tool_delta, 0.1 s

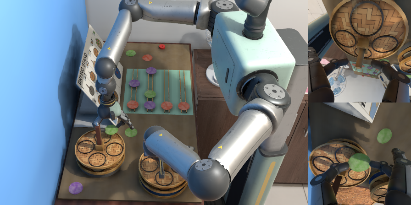R -146 1214 1058, 4 100 -6, 92 -1 39, 46, tips 0 -33 131, 23 83 143, 0 30 132, -23 82 143. L 72 1182 903, 19 85 48, -98 16 11, 50, tips 0 35 131, 23 -102 129, 0 -33 132, -23 -102 129. Camera 1332, 2 71 71, 100 -2 0

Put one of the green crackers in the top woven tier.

R496470515501500500485t500502500i500500500m500497500r500500500 L500500500500500500501t500500499i500501501m500500500r500500500
